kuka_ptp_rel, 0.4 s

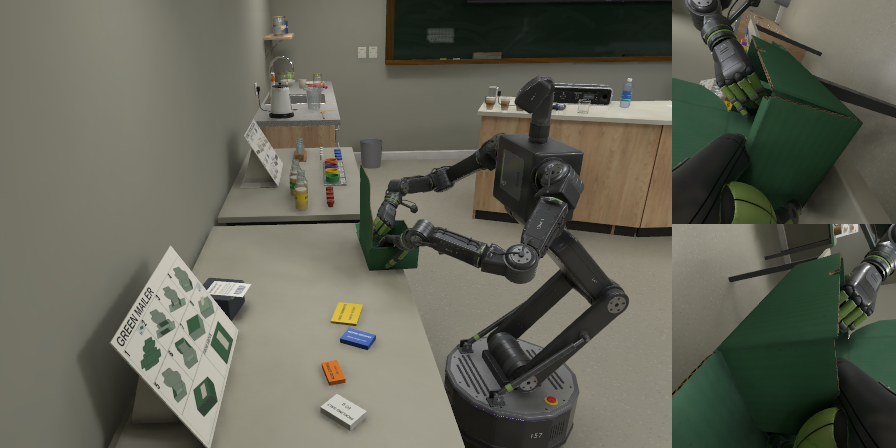R joints 38 43 -45 101 67 -47 -66, 543 -140 815, 63 2 -78, 1 100 4, 0, tips 14 33 122, 18 45 121, 5 45 124, -12 45 121, -27 87 110. L joints 47 38 -52 92 80 -51 -69, 547 100 824, 50 -13 -86, 6 99 -11, 5, tips 19 -42 122, 21 -61 124, 4 -63 124, -12 -62 122, -27 -64 109. Torso joints 361. Base. Camera 895 1636 1610, -11 -92 -38, -99 12 -1

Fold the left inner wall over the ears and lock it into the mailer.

L: PTP_REL {A1 -0.27, A2 0.11, A3 0.08, A4 0.12, A5 -0.01, A6 0.36, A7 -0.33}
L: GRIP(6.0)
L: SET_thumb({thumb_x -0.5, thumb_y 8.4, thumb_z 2.8})
L: SET_index({index_x 0.2, index_y -4.7, index_z 1.3})
L: SET_middle({middle_x 0.0, middle_y -1.4, middle_z 0.8})
L: SET_ring({ring_x -0.1, ring_y -1.2, ring_z 0.7})
L: SET_little({little_x -0.7, little_y -1.2, little_z 0.2})
SET_base({forward 0.1, left 0.0, turn_left -0.05})
